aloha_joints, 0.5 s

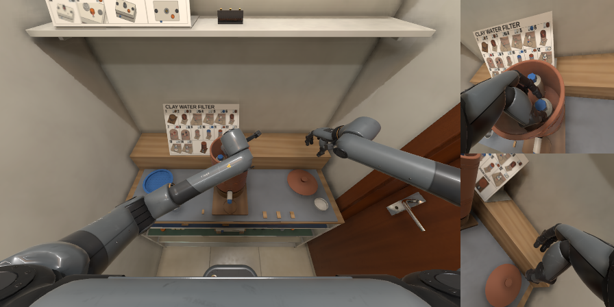R joints 24 84 -43 110 56 -40 28, 586 -375 367, 5 -10 -99, 96 27 2, 52, tips 17 12 124, 27 81 125, 6 81 124, -13 41 66. L joints 35 16 -53 98 9 -92 101, 564 -35 334, 1 -33 -95, -84 -52 17, 16, tips 17 -23 124, 25 -68 125, 6 -44 75, -13 -40 67. Torso joints 925. Base. Head 0 50. Camera 127 0 875, 64 0 -77, 0 -100 0
[0.618, 0.280, -0.921, 1.712, 0.161, -1.601, 1.758, 0.17, 0.017, -0.023, 0.124, 0.025, -0.068, 0.125, 0.006, -0.044, 0.075, -0.013, -0.040, 0.067, 0.426, 1.467, -0.747, 1.922, 0.973, -0.693, 0.486, 0.54, 0.017, 0.012, 0.124, 0.027, 0.081, 0.125, 0.006, 0.081, 0.124, -0.013, 0.041, 0.066, 0.925, 0.000, 0.000, 0.000, 0.000, 0.873]

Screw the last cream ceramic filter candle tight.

[0.618, 0.280, -0.921, 1.712, 0.162, -1.600, 1.757, 0.12, 0.017, -0.024, 0.124, 0.024, -0.059, 0.125, 0.006, -0.044, 0.075, -0.013, -0.040, 0.067, 0.427, 1.467, -0.747, 1.922, 0.972, -0.693, 0.486, 0.55, 0.017, 0.013, 0.124, 0.027, 0.081, 0.125, 0.006, 0.081, 0.124, -0.013, 0.041, 0.066, 0.925, 0.000, 0.000, 0.000, 0.003, 0.872]
